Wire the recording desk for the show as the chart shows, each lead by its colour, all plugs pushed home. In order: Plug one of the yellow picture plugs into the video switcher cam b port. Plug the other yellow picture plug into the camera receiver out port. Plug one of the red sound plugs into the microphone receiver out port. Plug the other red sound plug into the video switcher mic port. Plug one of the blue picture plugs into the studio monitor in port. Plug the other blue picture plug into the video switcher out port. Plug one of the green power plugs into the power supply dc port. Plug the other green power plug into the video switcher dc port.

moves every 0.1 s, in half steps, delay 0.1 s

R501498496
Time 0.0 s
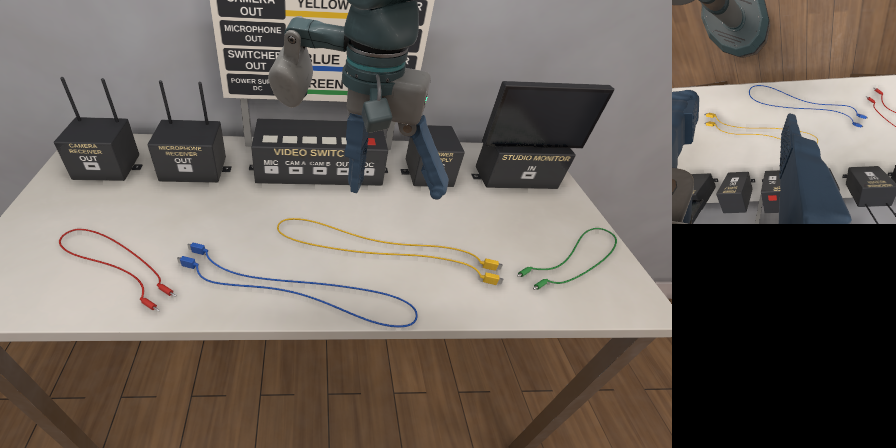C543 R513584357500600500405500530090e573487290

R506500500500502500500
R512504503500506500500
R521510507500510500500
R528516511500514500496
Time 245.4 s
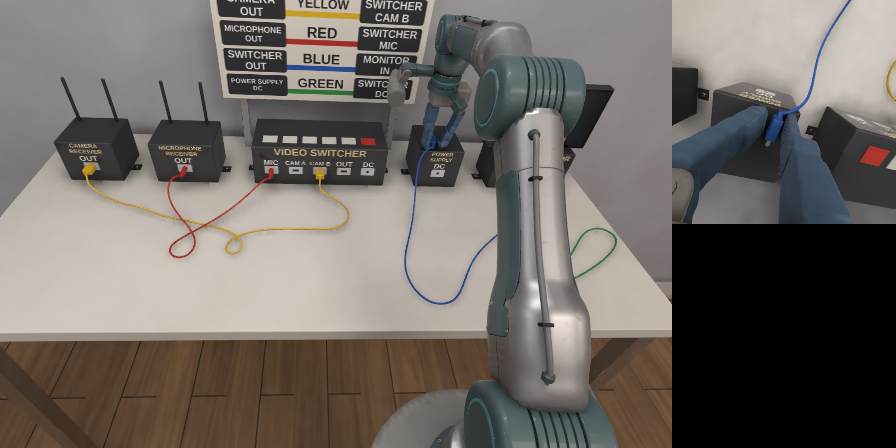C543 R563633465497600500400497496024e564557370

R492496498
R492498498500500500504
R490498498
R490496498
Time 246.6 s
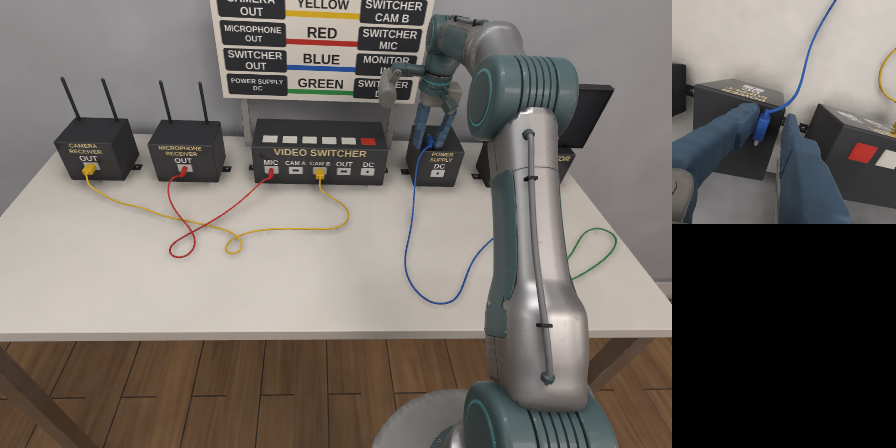C543 R559633465497600500400497496032e562557370

hold
hold
hold
R500494498
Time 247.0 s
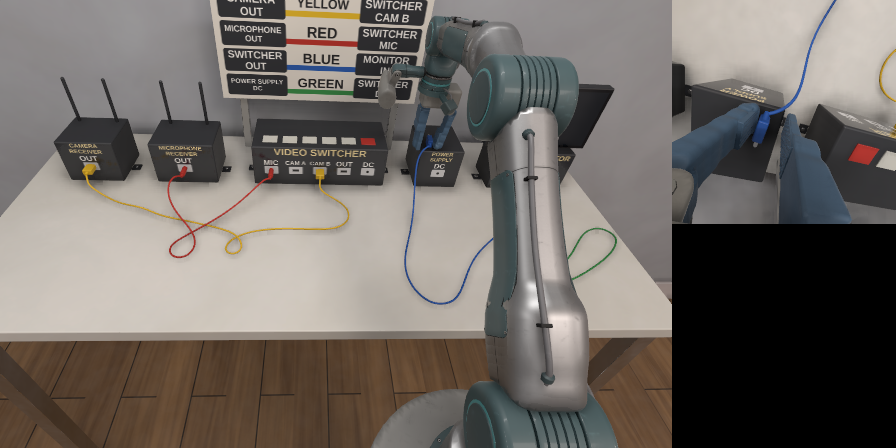C543 R558634464497600500400497496032e562557370

R500490498
R502488499
R502486499
R502488499500498500497
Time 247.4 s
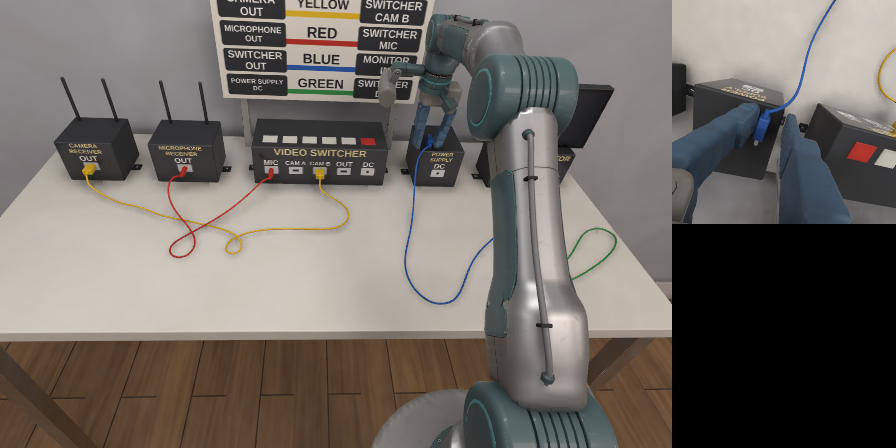C543 R558633465497600500400497496032e562557370

R501494496
R501498494500500500494
R501498494
R501498494500500500497
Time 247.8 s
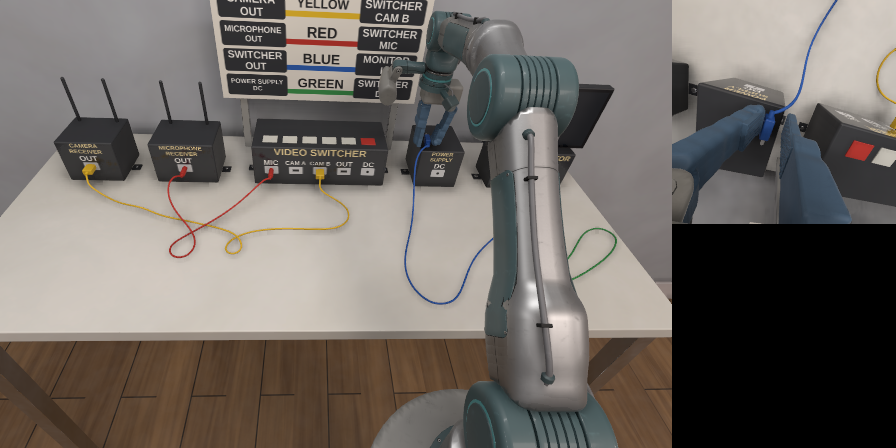C543 R559632465497600500400497496025e562557370

R500498492
R500498492500500500496
hold
R501498496
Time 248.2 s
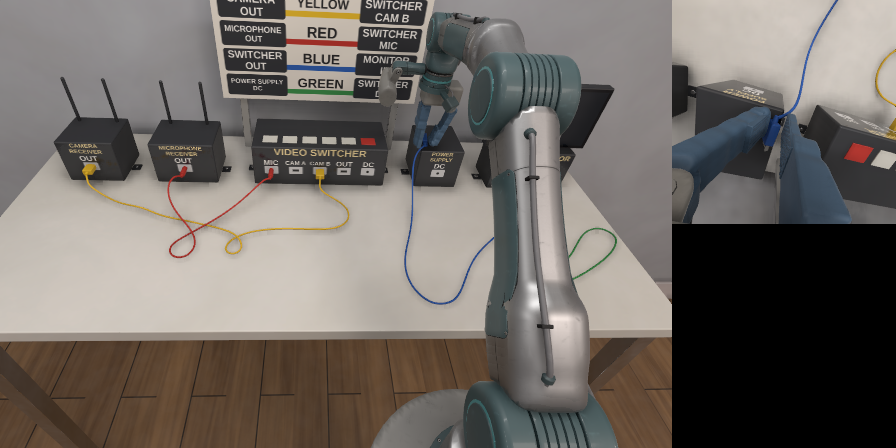C543 R558632464497600500400497496018e562556369

hold
hold
hold
R502496499
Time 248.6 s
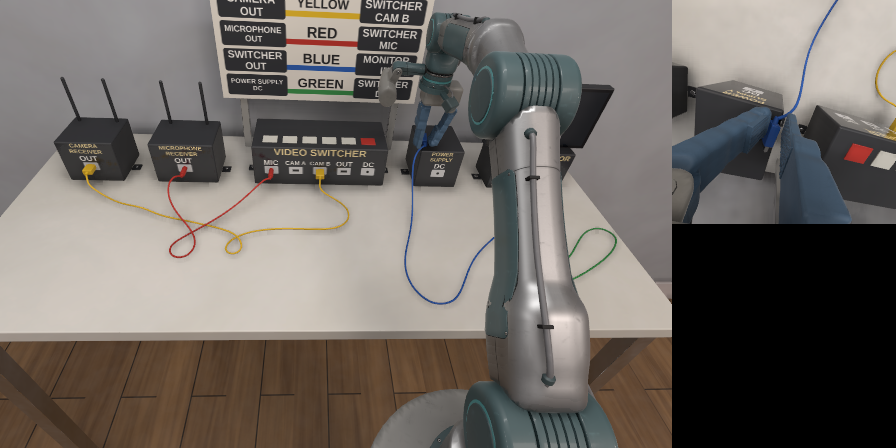C543 R558632463497600500400497496018e561556369

R503496503
R502498507501502502500
R502500509
R504500509500500500500
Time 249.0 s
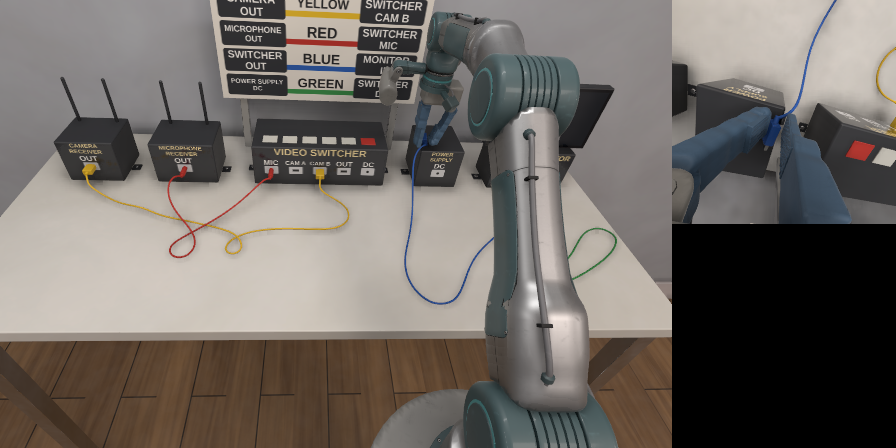C543 R559632464496600500400496496018e562557370

R504500507
R505500503500500500496
R506498500
R506500500502500500495
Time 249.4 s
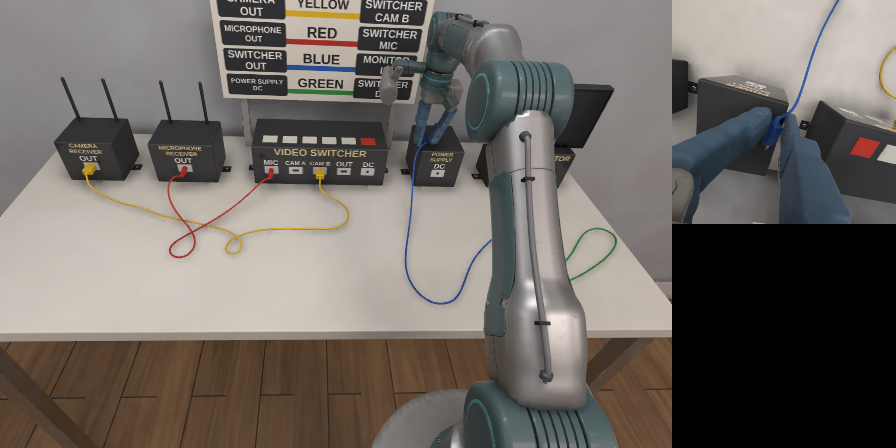C543 R559632466496600500400496497015e562559372

R504500499
hold
R502500499500500500493
R503500497500500500493
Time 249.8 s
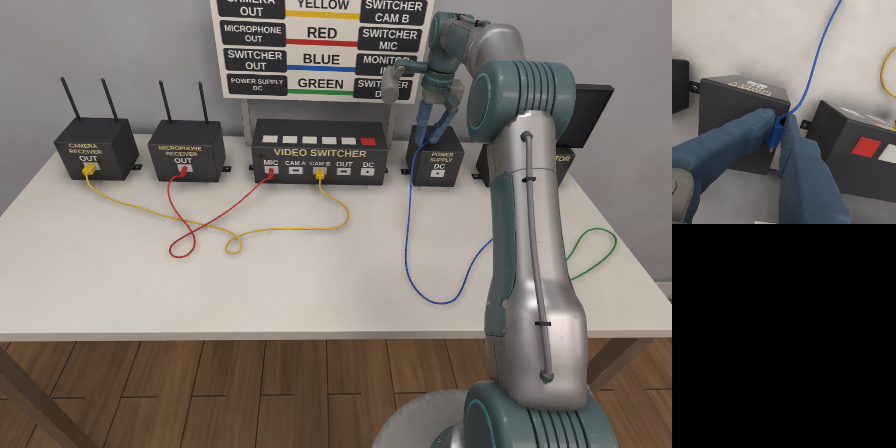C543 R560632467496600500400496496013e562559372

R503500497500500500494
hold
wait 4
R503500495
R504498493
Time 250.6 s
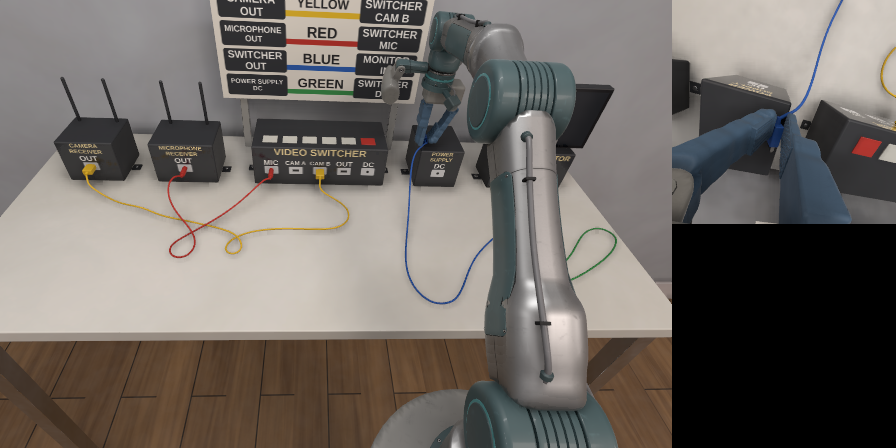C543 R560632467496600500400496497012e563559372

R505498489
R505498487
R506498483
R509498482
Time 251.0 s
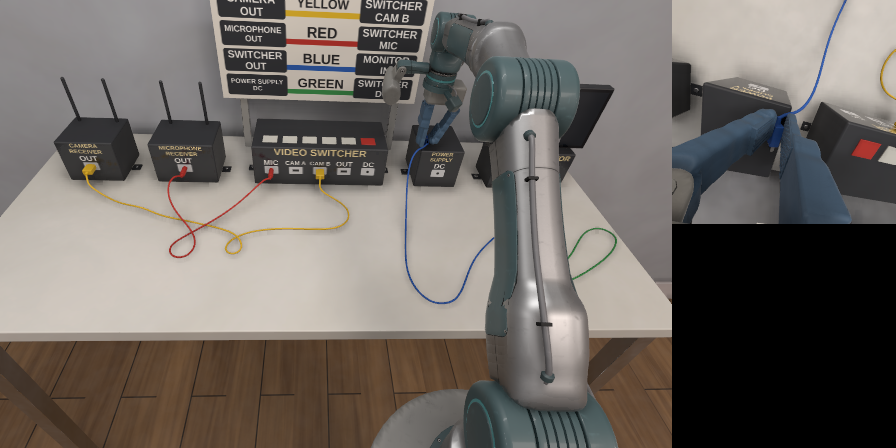C543 R561632465496600500400496497011e563557370

R509498482
R508500483
R505500487
R505500489
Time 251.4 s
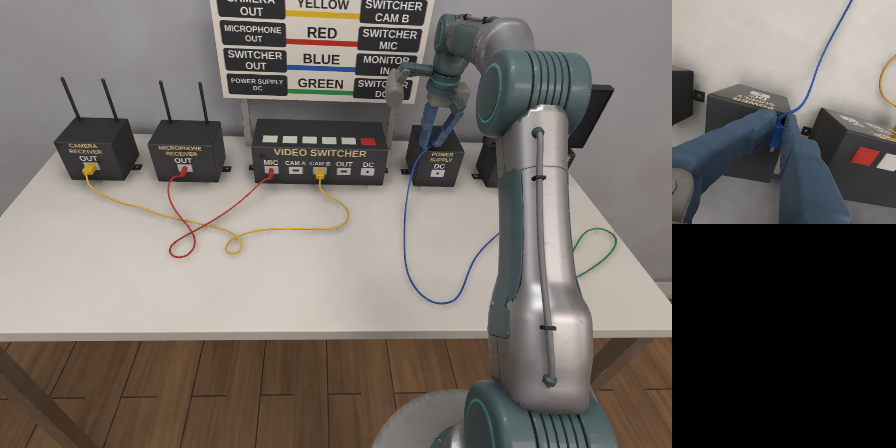C543 R562632463496600500400496497011e563554368

hold
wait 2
R503500497
R503500495
hold
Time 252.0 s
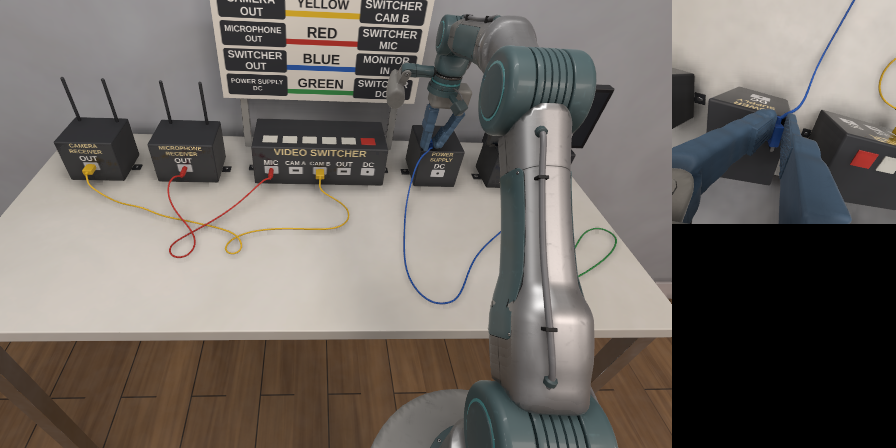C543 R562632461496600500400496496011e564553367

R504500493500500500515
R503500495500500500504
hold
hold
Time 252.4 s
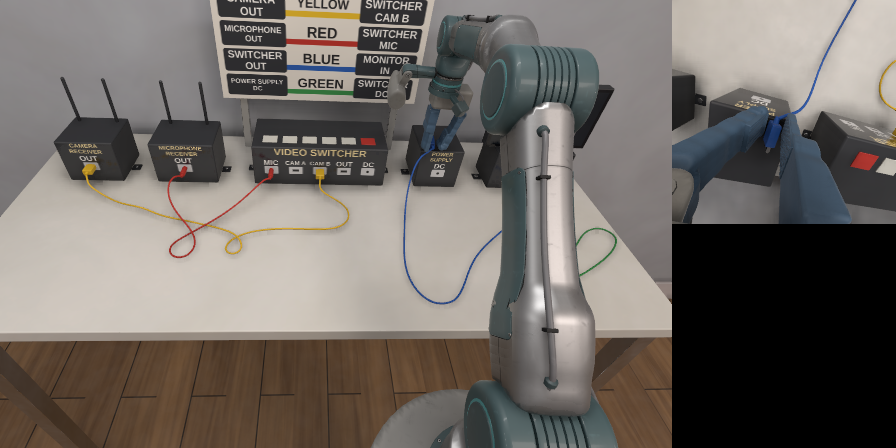C543 R563632461496600500400496496021e564553366

hold
hold
hold
hold
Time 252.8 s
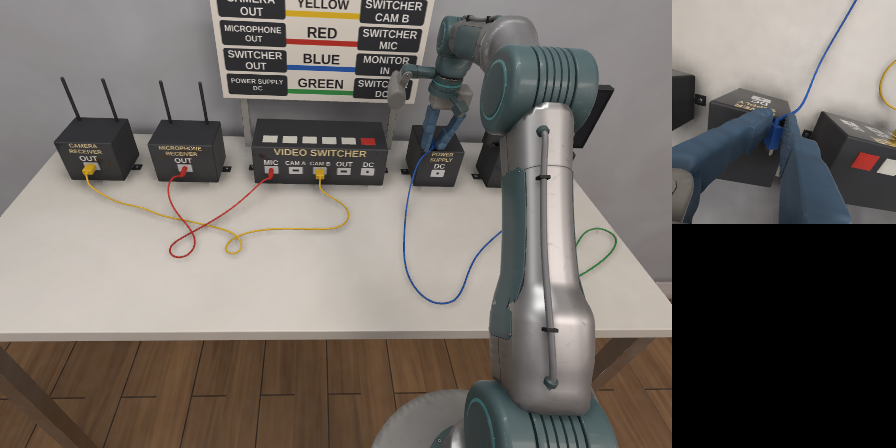C543 R563632461496600500400496496015e564553366

R499496498
R497496497
R495498497
R493498496
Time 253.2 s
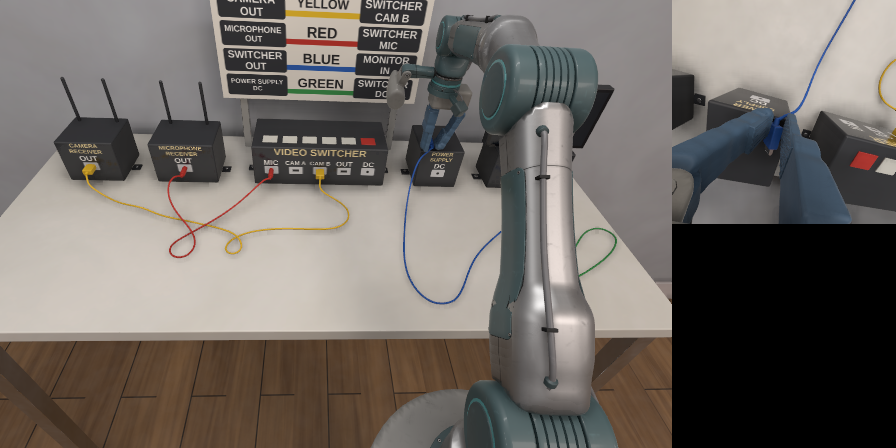C543 R562632461496600500400496496015e564553366

R493498496
R492496498
R492496498
R492498498
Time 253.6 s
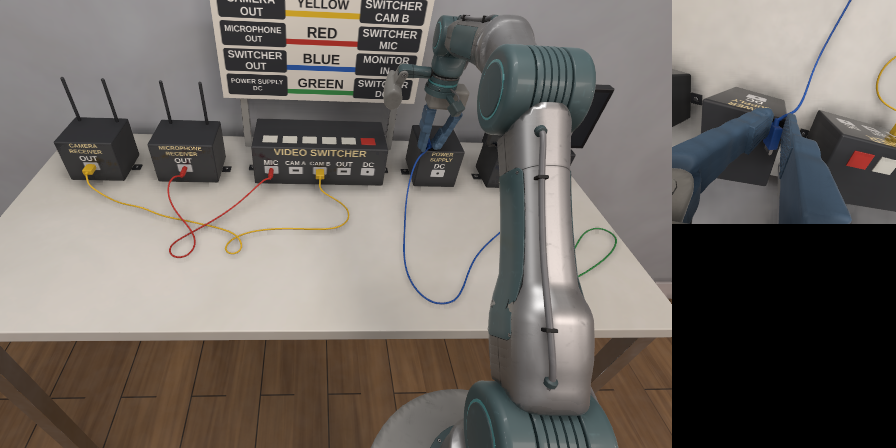C543 R561632461496600500400496496015e563553366

R495498497
R495498497
R495498497
hold
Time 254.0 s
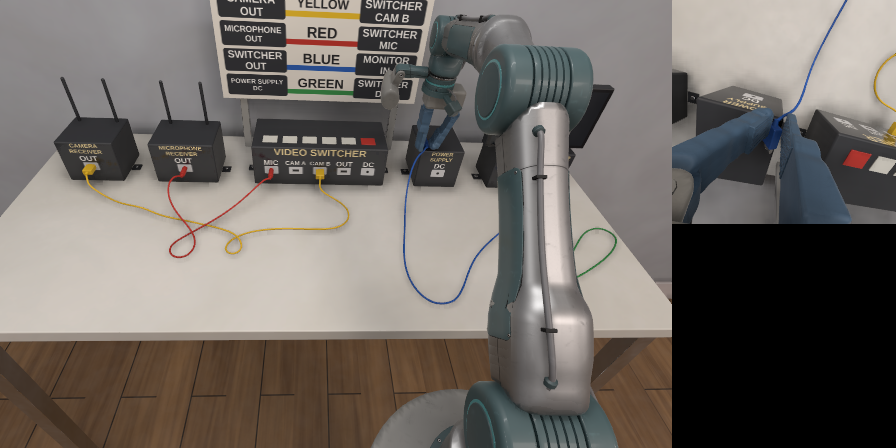C543 R559632461496600500400496496015e562553366

hold
hold
R503498497500500500492
R503496497500500500492
R505496497500500500492
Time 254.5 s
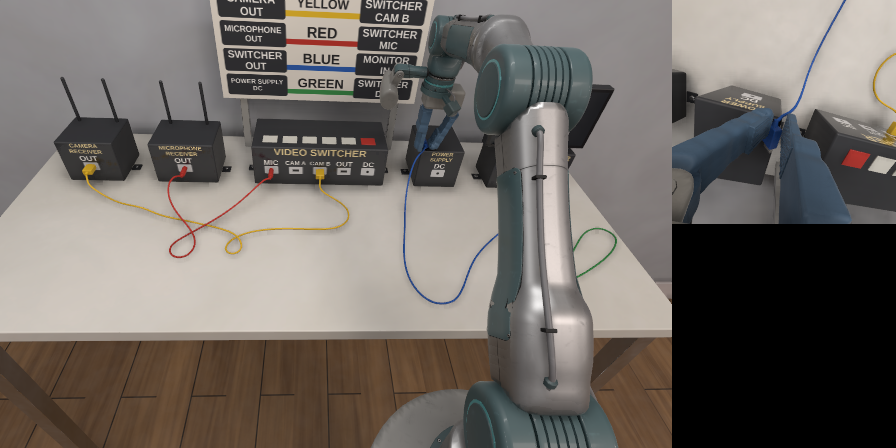C543 R559632461496600500400496496016e562553366

hold
R503498495500500500494
R504500493500500500494
R510500492500500500494
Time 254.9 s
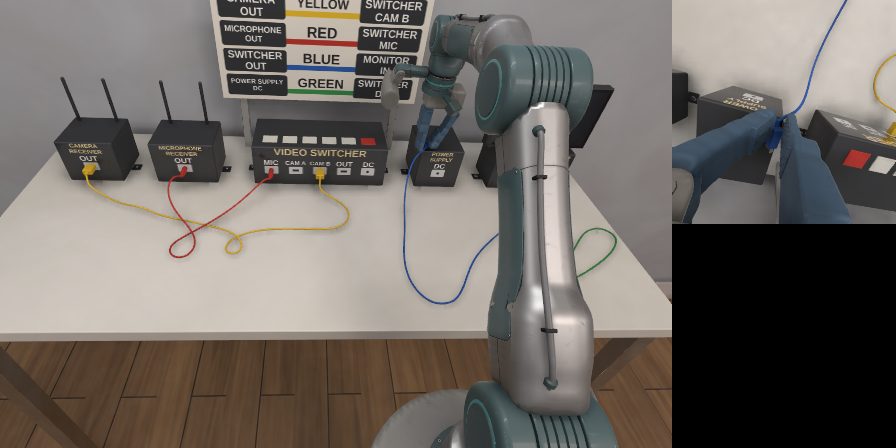C543 R559632461496600500400496496012e562553366

R516498494
R517500496
R517500498
R517500498
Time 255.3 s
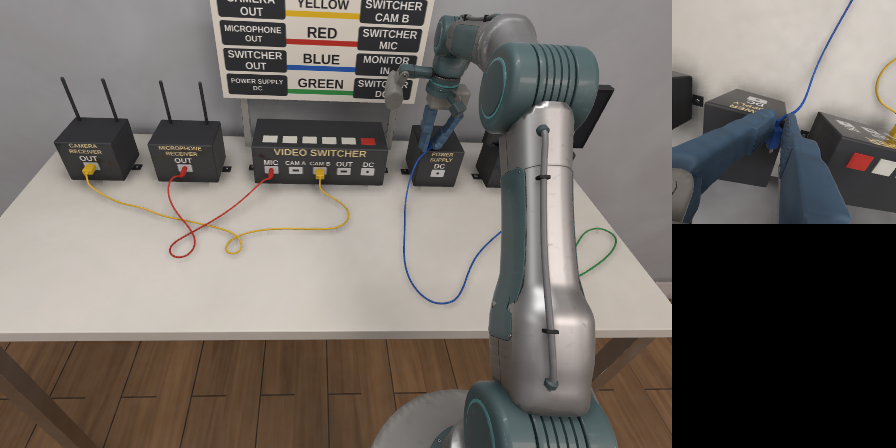C543 R562632460496600500400496496011e563552366

R517498498
R513498497
R507500498
hold
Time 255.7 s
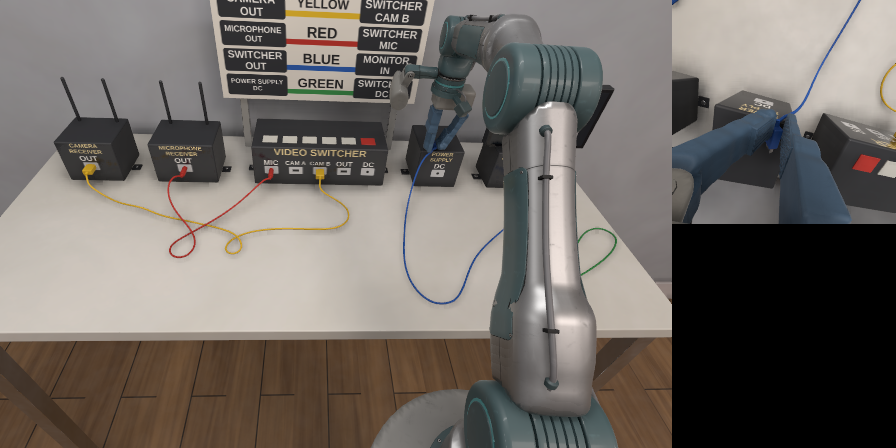C543 R564632460496600500400496496011e564552366

hold
R502498499500500500514
R502496499500500500503
R500494498
hold
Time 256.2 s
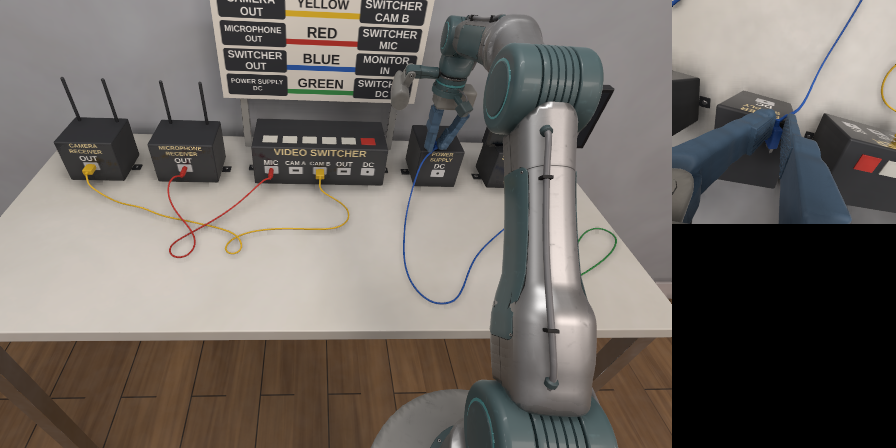C543 R565632460496600500400496496019e565552366

R497492497
R497492497500500500493
R494494499
R492496498
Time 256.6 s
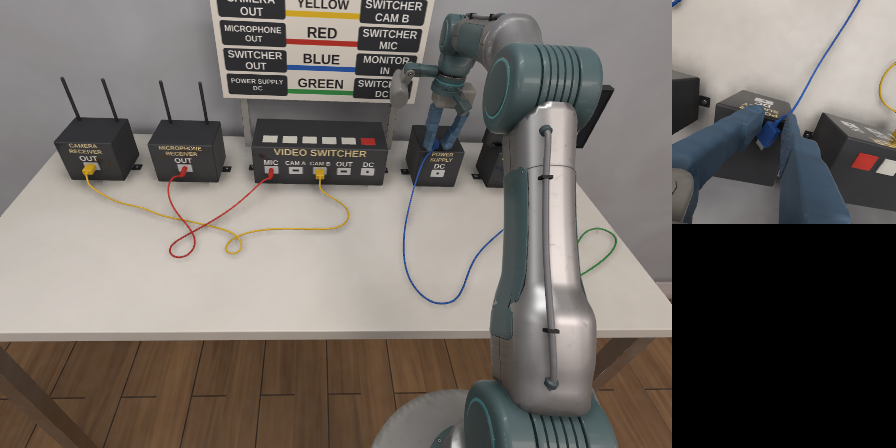C543 R564631460496600500400496496023e564552366

R490496498
R491494496
R490494498
R492496498
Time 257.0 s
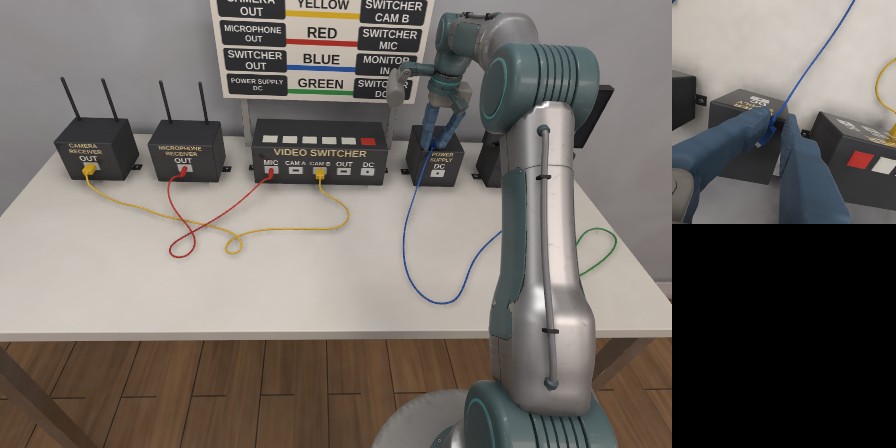C543 R562631460496600500400496496019e563552366

R492498498
R493498496
R493498496
R495500497
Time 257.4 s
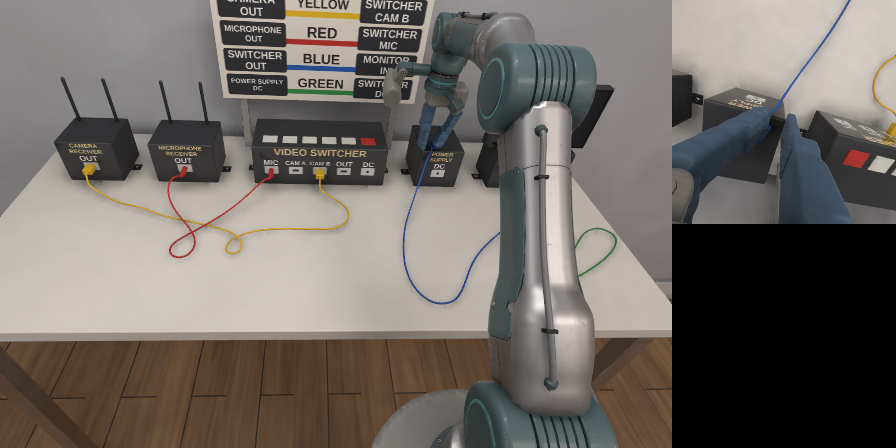C543 R560631460496600500400496496019e562552366

R497500497
hold
R499498496
hold
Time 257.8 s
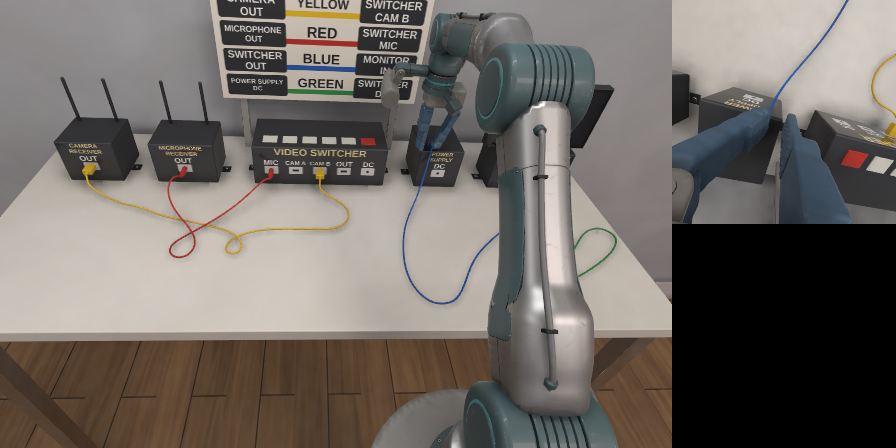C543 R559631460496600500400496496019e562552366

hold
hold
R502494499500500500505
R502494499500500500514
R500494498
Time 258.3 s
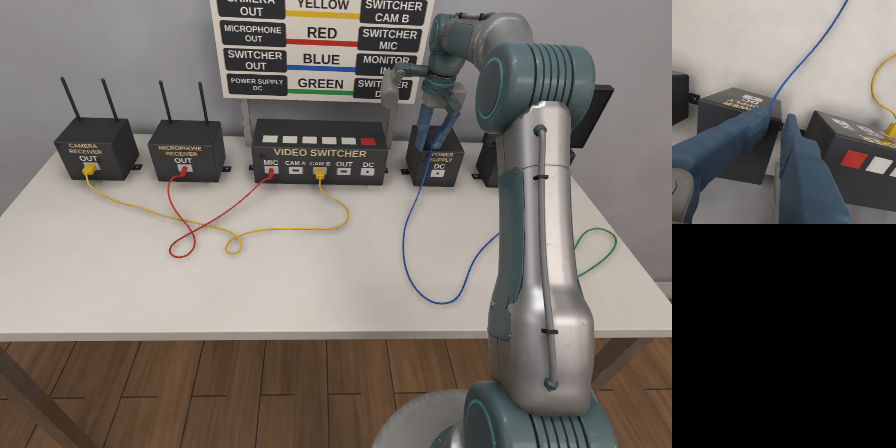C543 R559631460496600500400496496019e562552366

R501494496500500500518
R500494498
R502496500502500500508
R501498502
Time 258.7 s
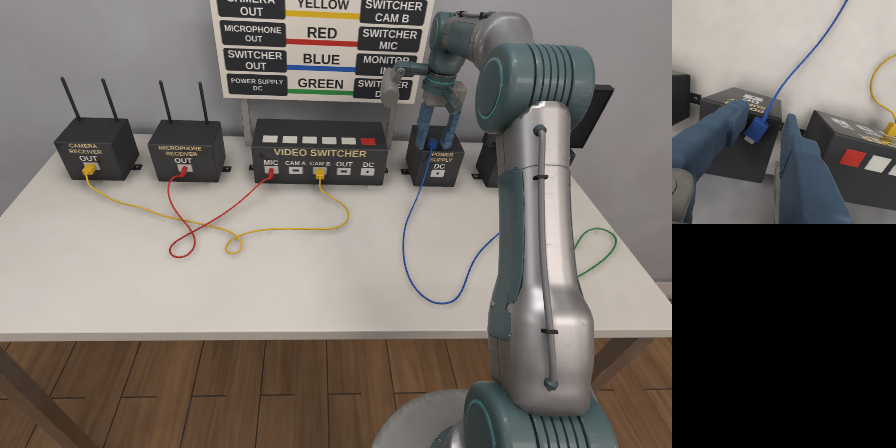C543 R559630460496600500400496496044e562552366

R501498504
R500498508
R500500508
R500500506
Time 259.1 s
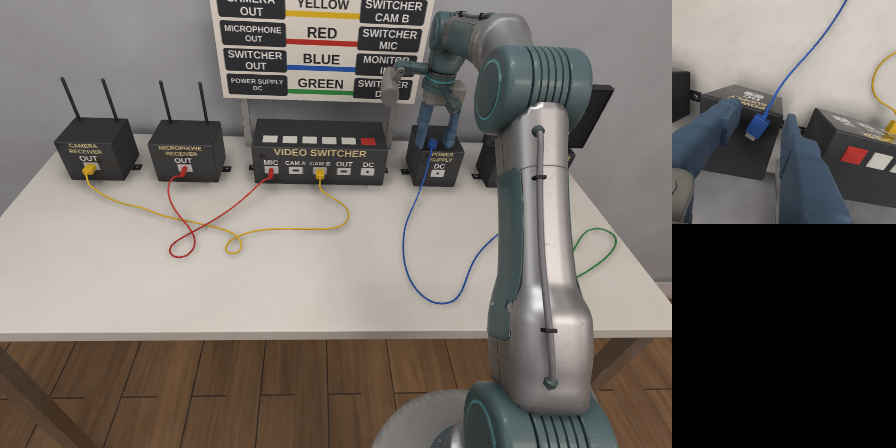C543 R559631461496600500400496496052e562553367

R501498504
hold
hold
hold
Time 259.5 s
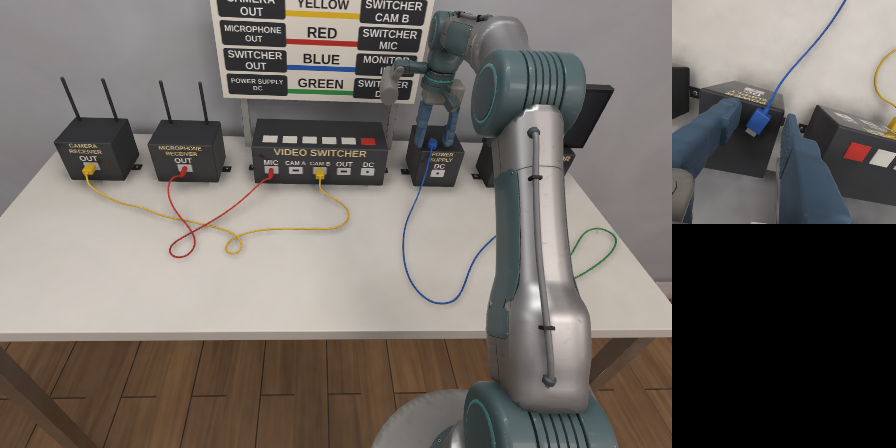C543 R559631463496600500400496496052e562555368

R501500496
R500502498498500500500
R499504498
R499508498
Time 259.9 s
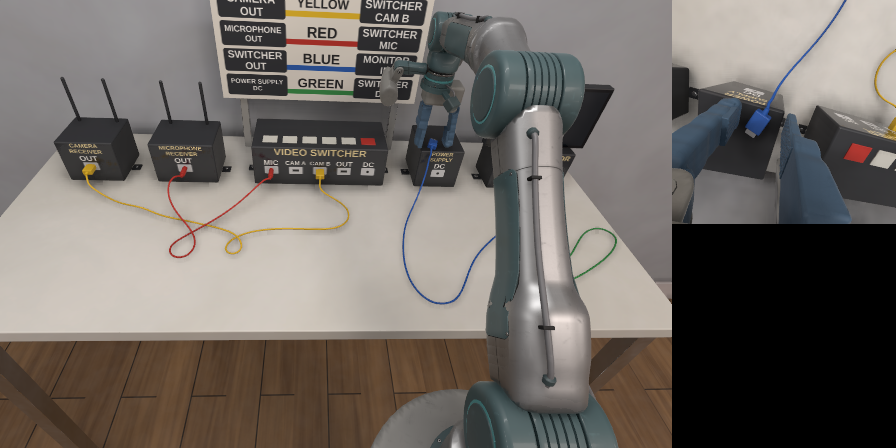C543 R559632463496600499400496496053e562555369

R499506496502500500496
R501504496
R501502496
hold
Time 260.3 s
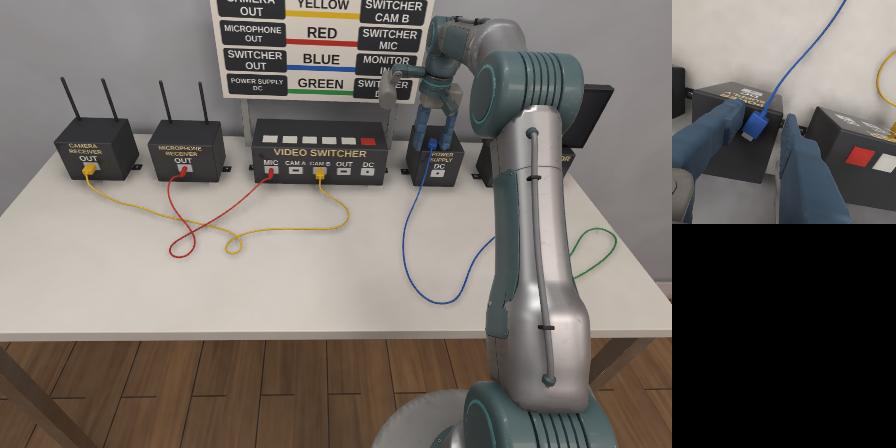C543 R558633463496600500400496496048e562555368

hold
R500496498500500500496
hold
R502498499
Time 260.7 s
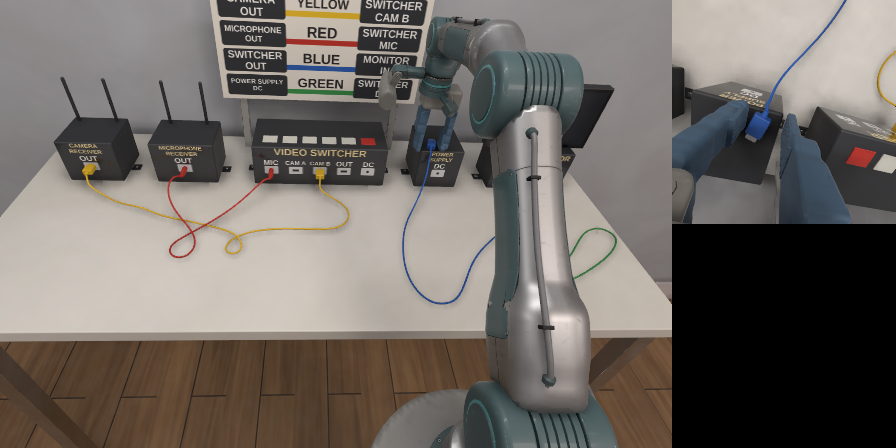C543 R558634463496600500400496496045e562555369

R502498499
R500498498500500500497
R500496498
R500496498500500500495
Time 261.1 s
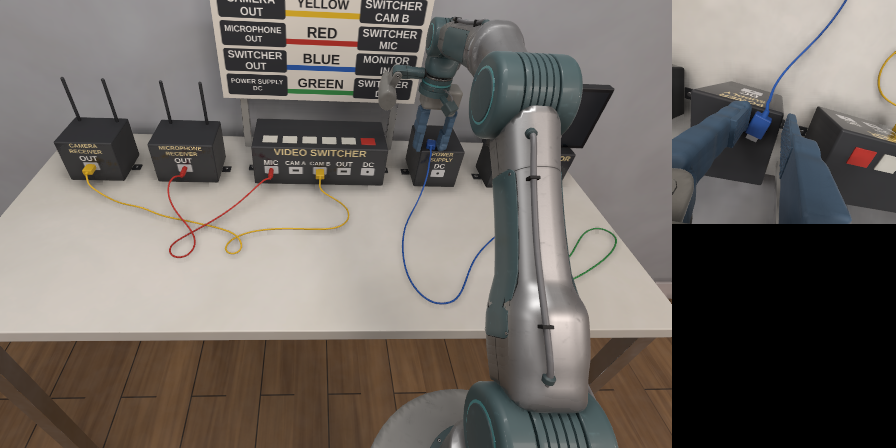C543 R558634463497600500400496496042e562556369

hold
hold
hold
R501496496500500500497
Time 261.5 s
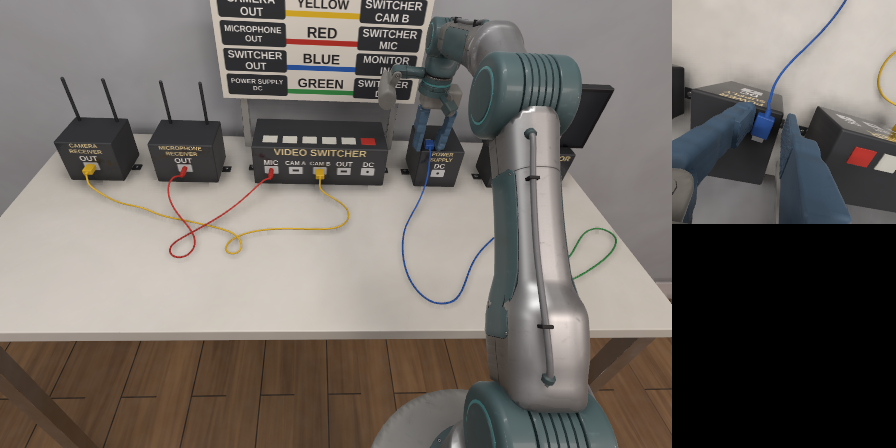C543 R558634463497600499400497496037e562556369

hold
R503498497500500500495
hold
hold
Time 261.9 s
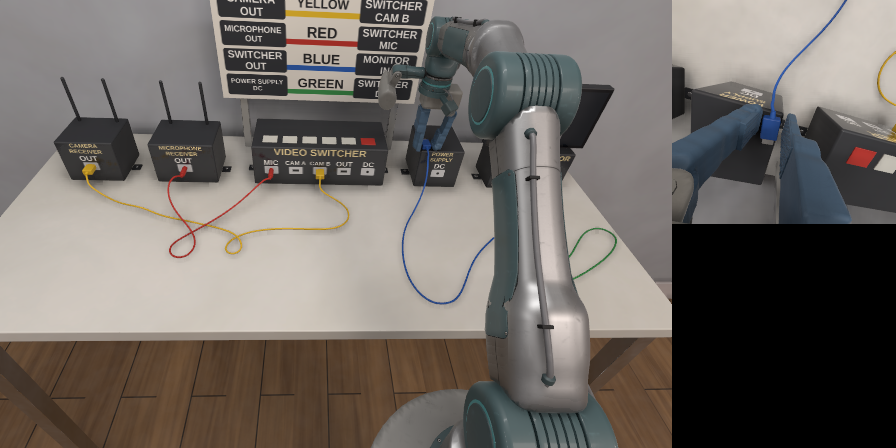C543 R559634463497600499400497496029e562556369

hold
R500498498502500500497
hold
hold
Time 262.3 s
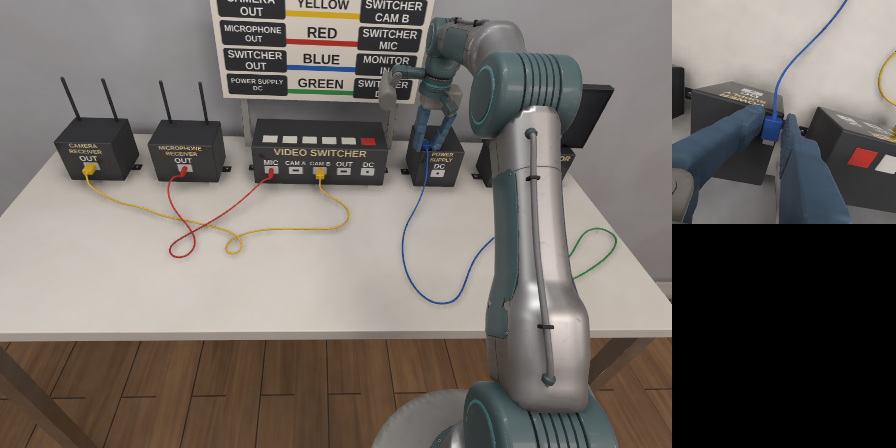C543 R559634463497600500400497496026e562556369

hold
R500498498500500500496
hold
hold
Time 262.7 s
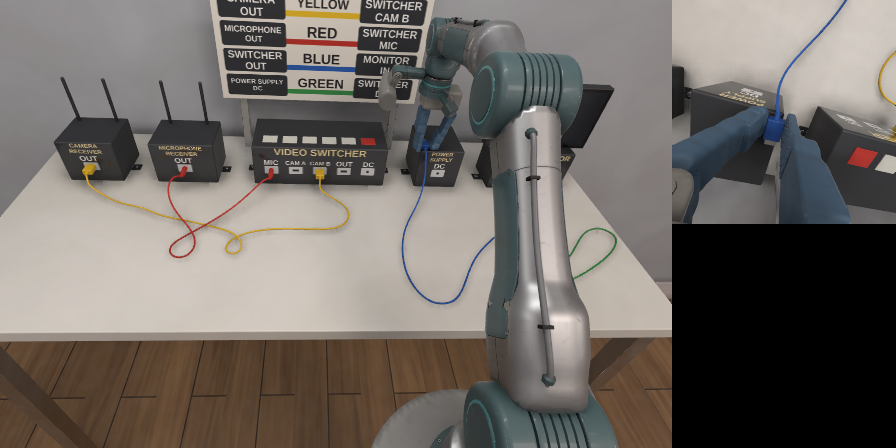C543 R558634463497600500400497496022e562556369

R501498496500500500478
hold
hold
hold
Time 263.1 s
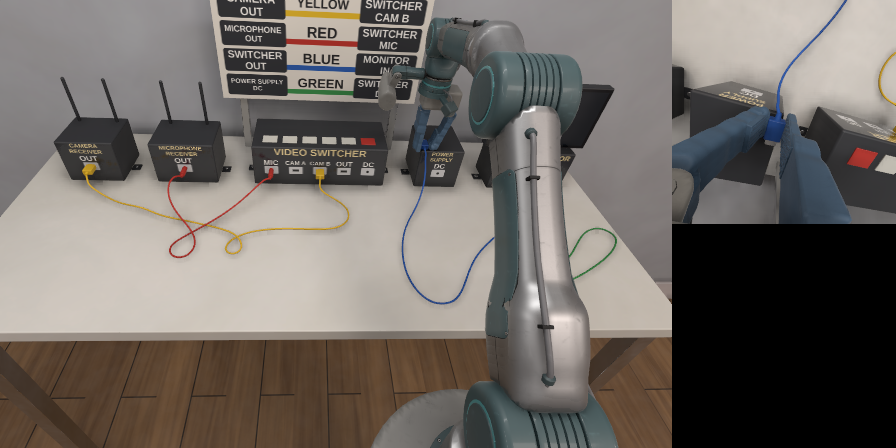C543 R558634463497600500400497496019e562556369

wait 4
R501488496
R500478494
R498470485
R492470473
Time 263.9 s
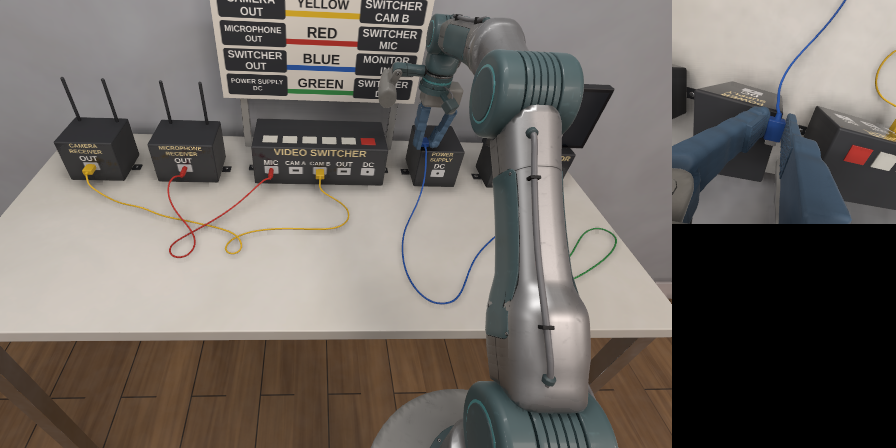C543 R558632463497600500400497496019e562555368

R481478460
R469488449500500502500
R461500441
R458508438
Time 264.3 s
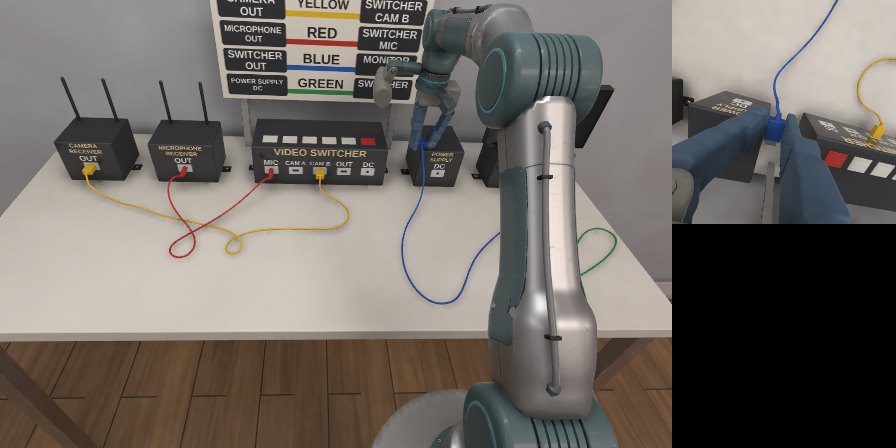C543 R554629456496600500400496496019e560548362

R453516441
R449522450
R445528464
R440534475
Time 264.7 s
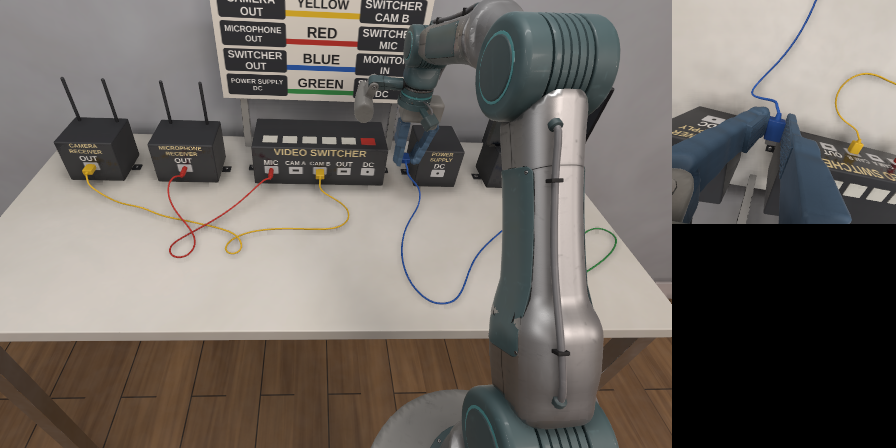C543 R543633443496600500400496496019e556541353

R438536483
R437534486501500502500
R437534486
R437536486
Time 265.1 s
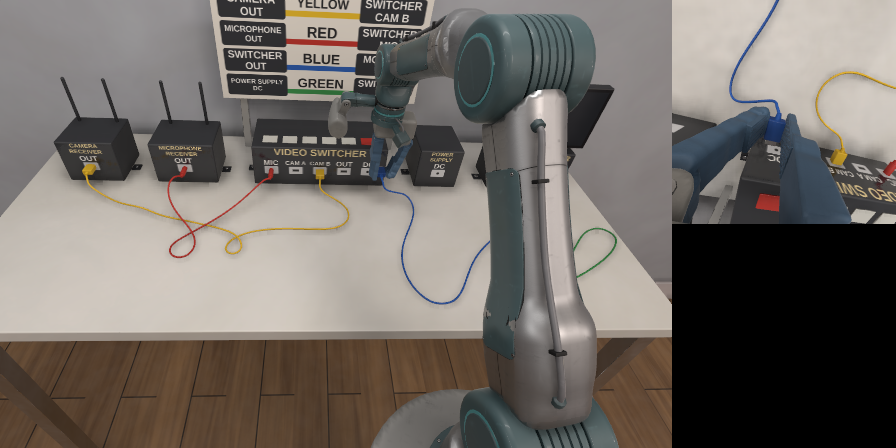C543 R529641440496600500400496496019e550541353

R440536491
R446532495
R454526501
R462520503
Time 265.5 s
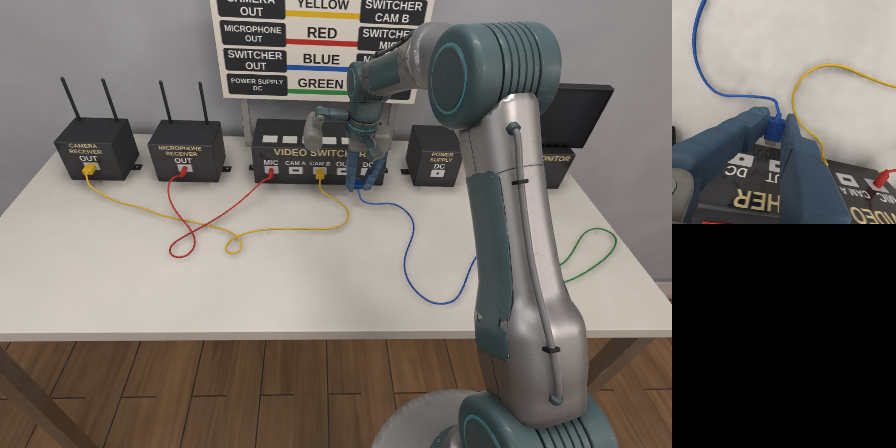C543 R517649439496600500400496496019e544544355

R472512505501500502500
R483508504
R493502502
R498500500
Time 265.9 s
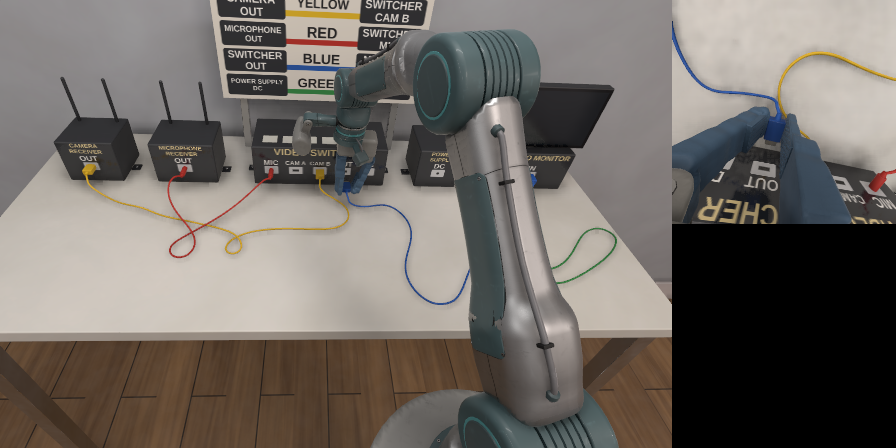C543 R511652440495600500400495496019e541547358

hold
hold
R500496500
R501496502
R501496504
